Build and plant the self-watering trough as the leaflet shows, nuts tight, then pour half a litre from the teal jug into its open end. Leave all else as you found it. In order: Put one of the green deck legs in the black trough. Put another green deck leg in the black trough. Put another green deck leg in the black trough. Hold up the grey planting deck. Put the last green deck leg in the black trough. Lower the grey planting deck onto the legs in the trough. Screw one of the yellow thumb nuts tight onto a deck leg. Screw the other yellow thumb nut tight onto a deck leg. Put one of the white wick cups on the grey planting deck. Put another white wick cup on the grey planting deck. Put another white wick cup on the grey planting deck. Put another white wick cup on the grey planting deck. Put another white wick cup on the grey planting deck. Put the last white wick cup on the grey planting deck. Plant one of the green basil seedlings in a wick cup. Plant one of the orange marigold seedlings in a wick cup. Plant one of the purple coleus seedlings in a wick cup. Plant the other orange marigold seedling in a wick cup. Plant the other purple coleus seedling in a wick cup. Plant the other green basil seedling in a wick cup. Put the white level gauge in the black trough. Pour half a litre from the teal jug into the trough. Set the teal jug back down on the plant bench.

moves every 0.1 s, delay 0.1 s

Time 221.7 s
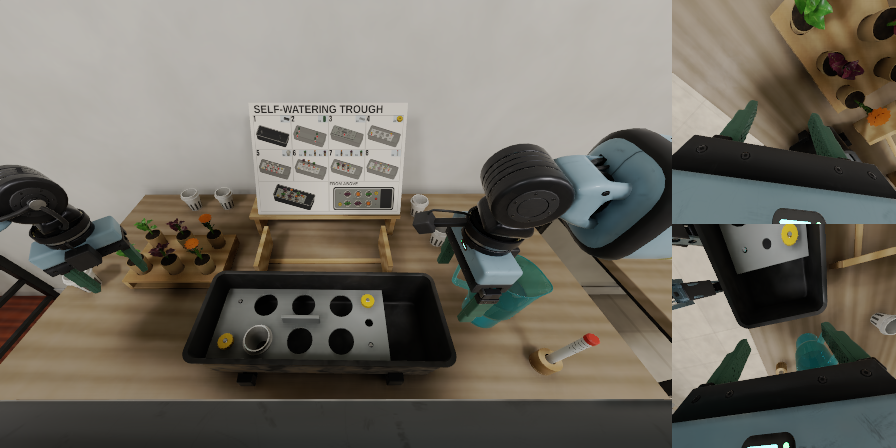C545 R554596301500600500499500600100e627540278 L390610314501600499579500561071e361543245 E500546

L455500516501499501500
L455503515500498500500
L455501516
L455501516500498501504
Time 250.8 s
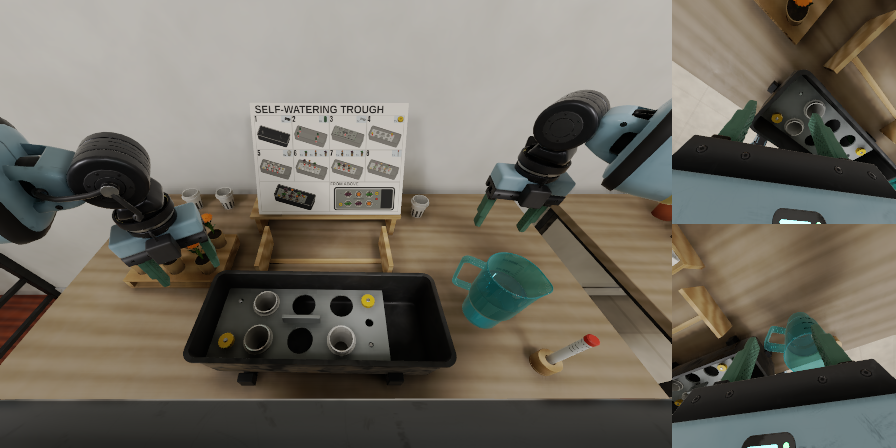C545 R588592335500600500598500481074e632539271 L437596309500600500587499549073e373531268 E500546

B513481551
B516477561
B516476564
B515477561
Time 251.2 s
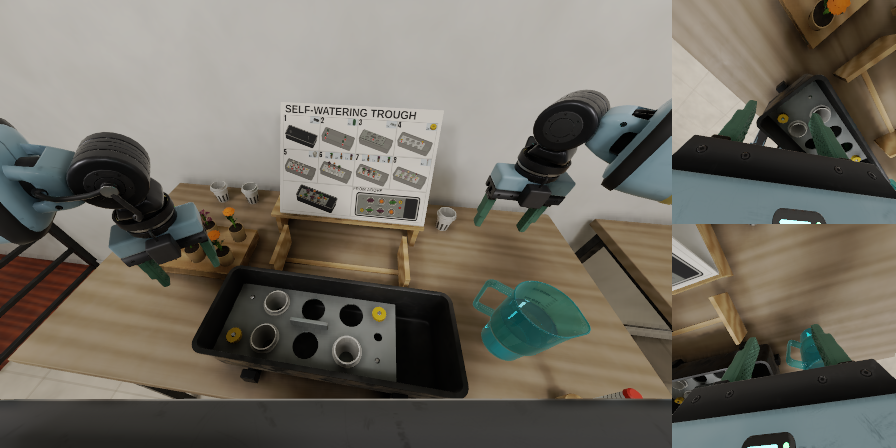C545 R587592335500600500598500481074e632539268 L437596309500600500587499549073e372531269 E500546

B513481552
B510486538
B505493520
hold
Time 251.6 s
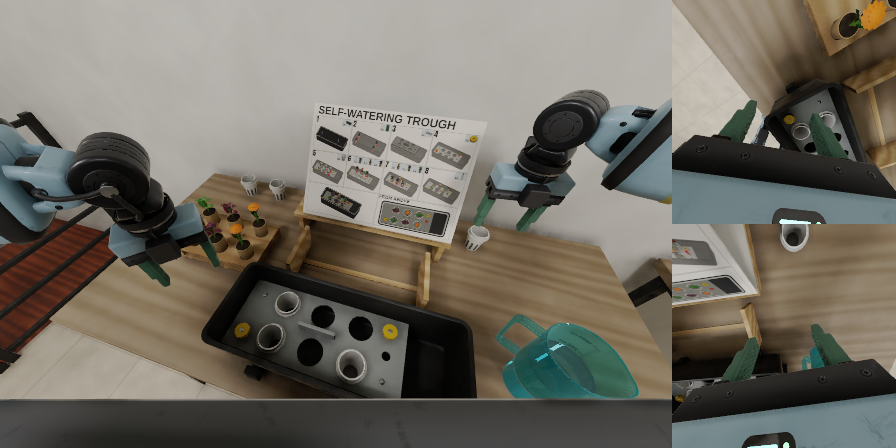C545 R587593335500600500598500481074e631539270 L437596309500600500587500549073e372530267 E500546

R499499499500500500500
R499499499
hold
hold
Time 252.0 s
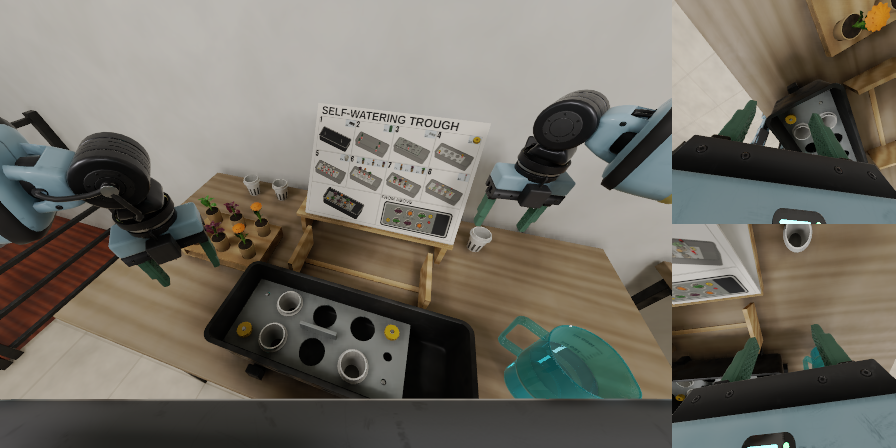C545 R588592335500600500598500481074e632539273 L437596309500600501587499549073e373531267 E500546

hold
hold
R501500500
R506503505500501500500
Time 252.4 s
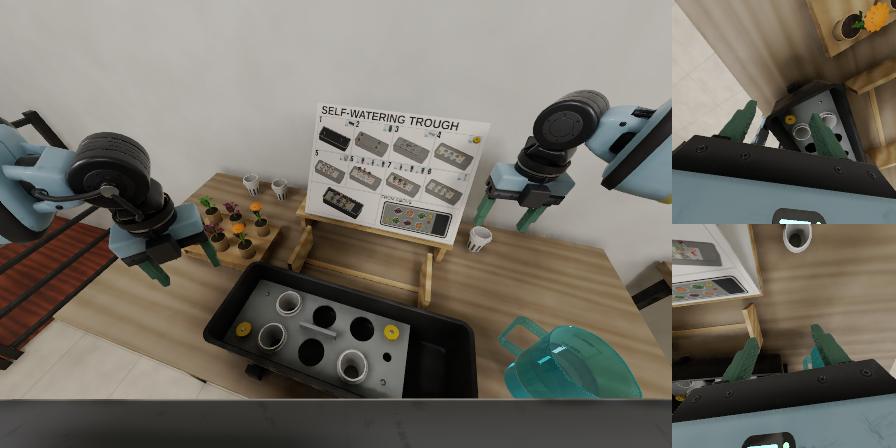C545 R588592335500600500598500481074e632539272 L437596309500600500587499549073e373531267 E500546

R513506511500502500500
R519510515500503500500
R522512518500504500500
R525513522501505500500
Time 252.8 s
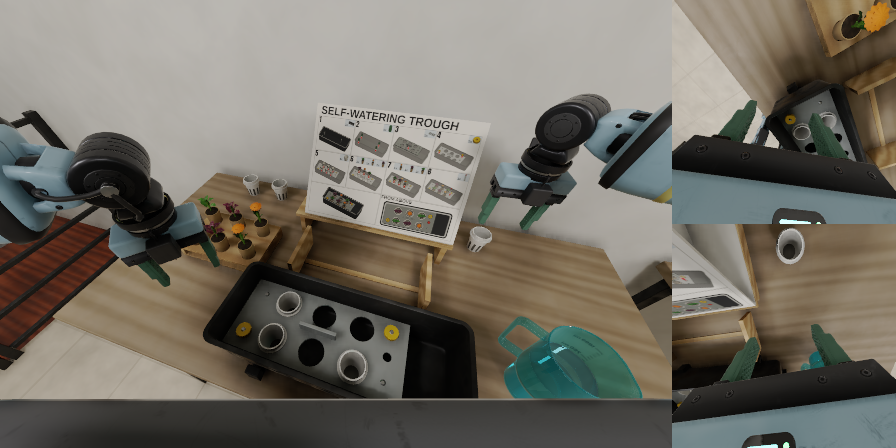C545 R594596340500600500598500478074e631540273 L437596309500600500587500549073e373531267 E500546

R527515526501505500500
R524516530500504500500
R520518532500503500500
R514519533
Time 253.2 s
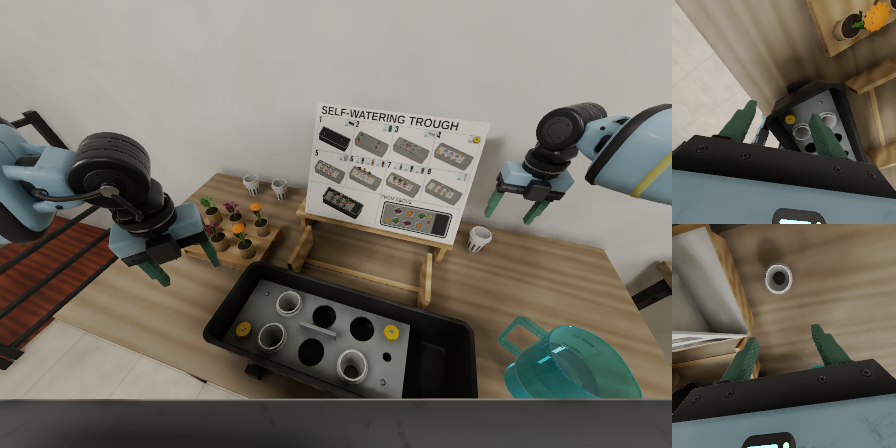C545 R604602352500600499596500471074e628543277 L437596309500600500587500549073e373530267 E500546

R510521532
R507522527e474509522
R505523520
R503522511
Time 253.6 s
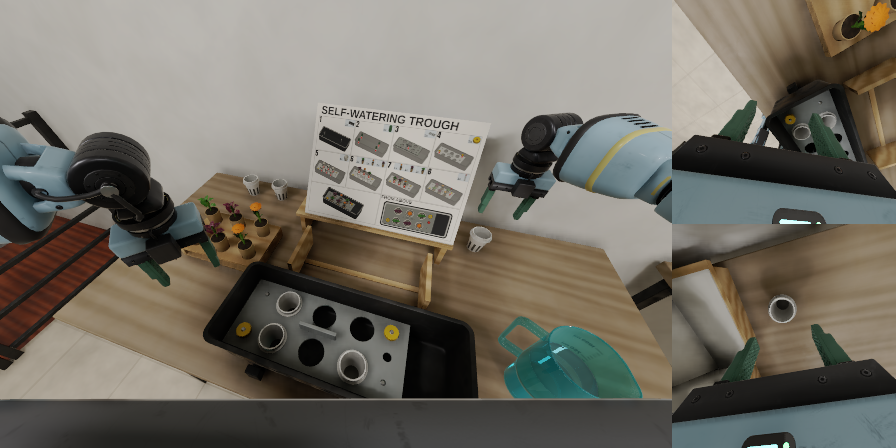C545 R609611364499600500596500471074e618548287 L437596309500600500587500549073e373530267 E500546

R501521505
R500517501
R499513500
R500507500
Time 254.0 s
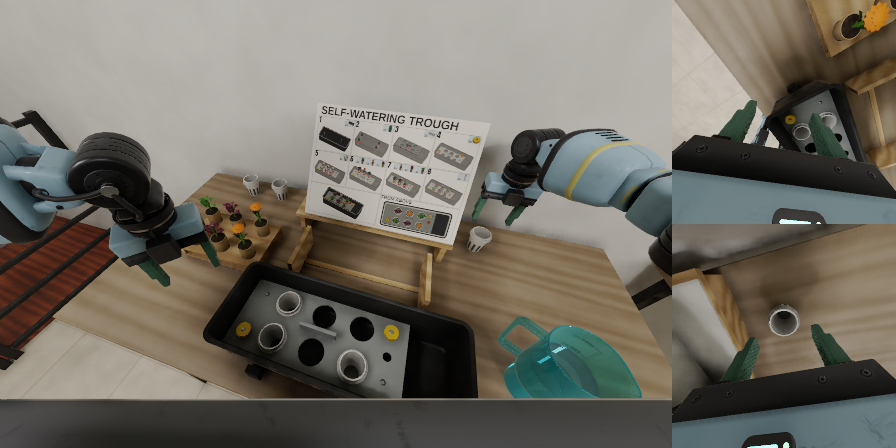C545 R609620366500600500596500471074e613552290 L437596309500600500587500549073e373531267 E500546

hold
hold
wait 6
R500507500500500500503
R500515500500500500494
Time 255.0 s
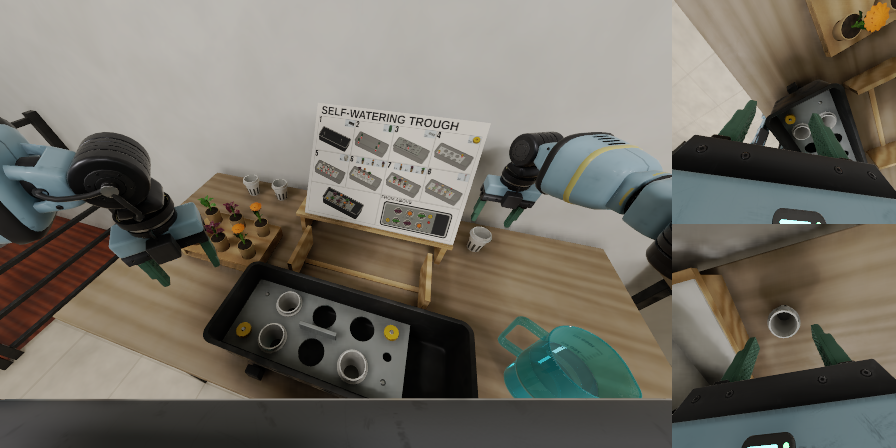C545 R609621366500600500596500471074e613553290 L437596309500600500587500549073e373531267 E500546

R500521500
R500521501500500500497
R500519500
R499515501
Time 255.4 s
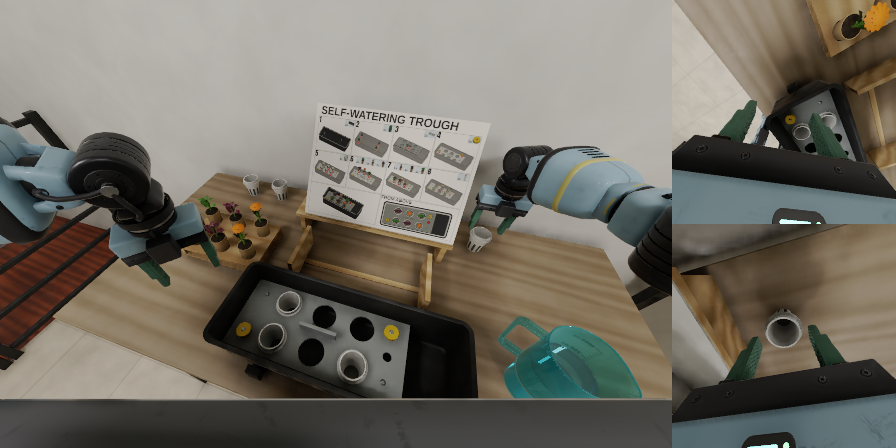C545 R609629366500600500596500471066e611557291 L437596309500600500587500549073e373531267 E500546

R500511500
R500509500
R500505500
R499502500500500500503
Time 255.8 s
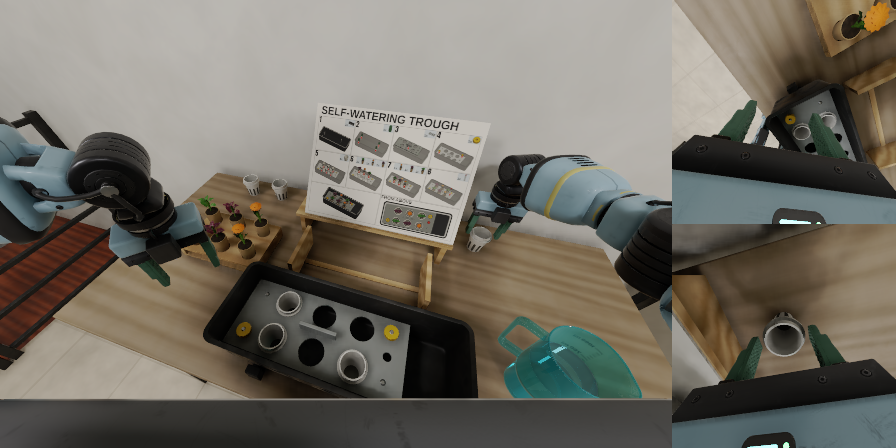C545 R609634366500600500596500471066e609560291 L437596309500600500587500549073e373530267 E500546

hold
R500500500500500500460
R500500500500500500460
R500500500500500500460
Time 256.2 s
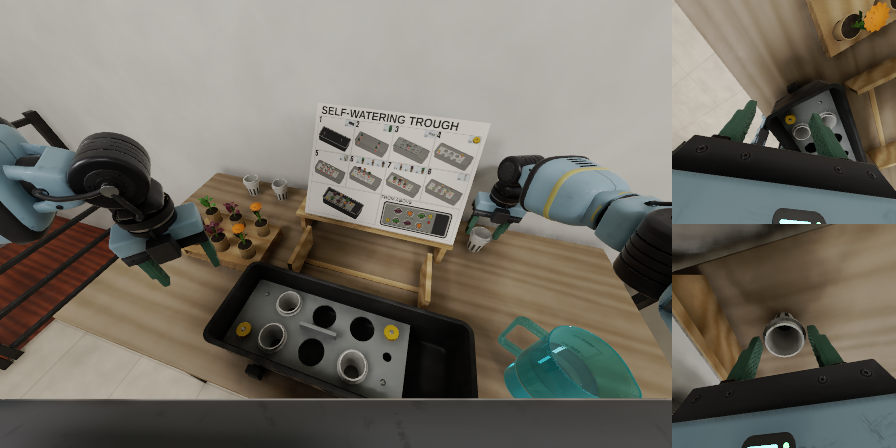C545 R609634366500600500596500471057e609560291 L437596309500600500587500549073e373530267 E500546

R500500500500500500490
R500500500500500500490
R500500500500500500490
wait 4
R500491500
R500480500e508486497
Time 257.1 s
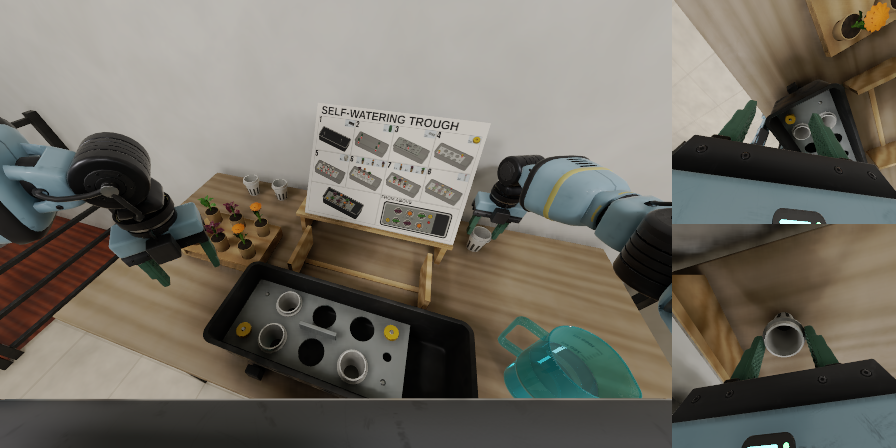C545 R609634366500600500596500471056e609560291 L437596309500600500587500549073e373531267 E500546

R501469500
R501464499500500500500
R498458497
R494457492
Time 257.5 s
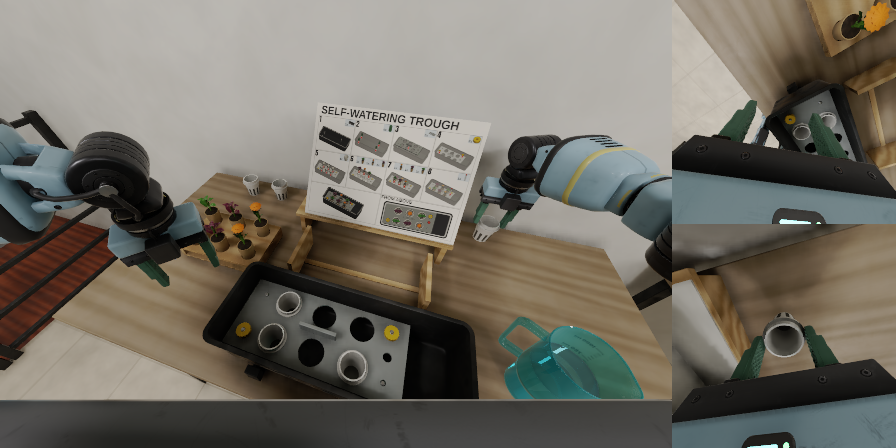C545 R609620366500600500596500471056e613553290 L437596309500600500587499549073e373530267 E500546

R488463481e521478484
R483471470
R480479463
R478485460
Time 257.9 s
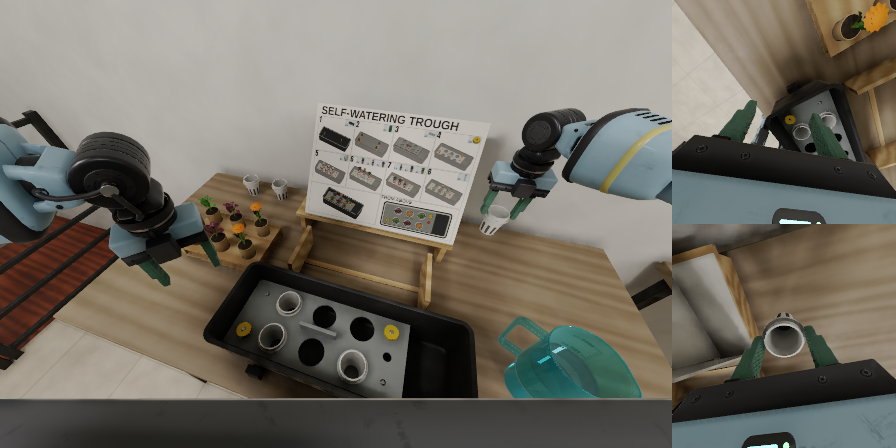C545 R603605357500600501596500471056e622545283 L437597309500600500587499549073e373530267 E500546

R477487459
R477487457
R475489459499501500500e514493482
R471491463499502500500
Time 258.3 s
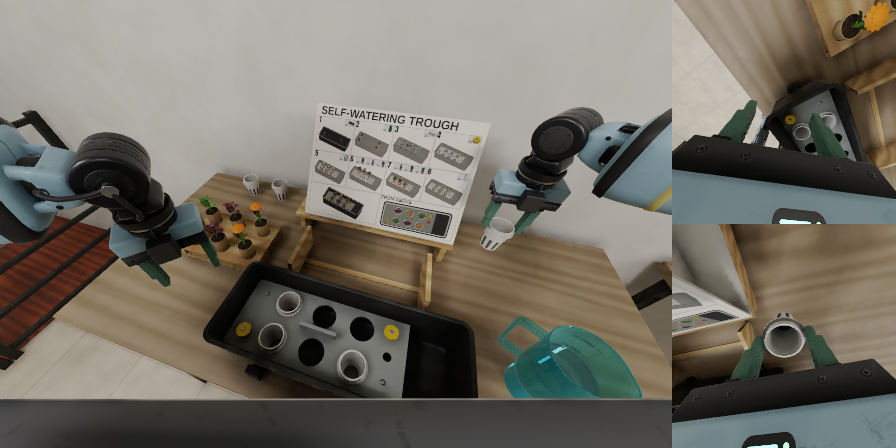C545 R594599339500600501596500471056e632542273 L437597309500600500587499549073e373531267 E500546

R466496469499504501500
R462500474499506501500
R459502477499508500500
R458501479500508500500
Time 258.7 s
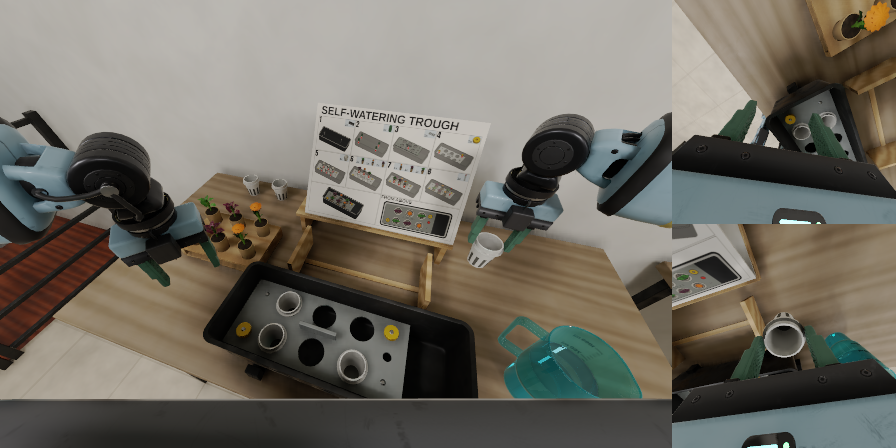C545 R579598326500600500593500464056e633541270 L437596309500600500587500549073e373531267 E500546

R457501480500508501500e487495516
R455502480500509501500
R456502480500509500500
R457501480500508500500
